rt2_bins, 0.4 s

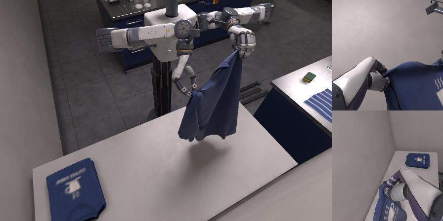R 640 -225 677, 71 29 -64, 13 -95 -28, 0, tips 16 48 121, 17 62 126, 4 56 125, -12 51 122, -28 53 109. L 593 16 723, 69 -34 -63, -66 4 -75, 0, tips 14 -49 120, 19 -58 125, 4 -59 125, -12 -52 122, -28 -55 109. Base. Camera 997 -526 1183, -52 27 -81, 46 89 0

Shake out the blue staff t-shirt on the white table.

0 127 128 125 126 128 130 255 128 128 128 128 128 128 128 128 128 128 128 128 128 128 128 131 130 146 138 126 124 255 128 128 128 128 128 128 128 128 128 128 128 128 128 128 128 128 128 128
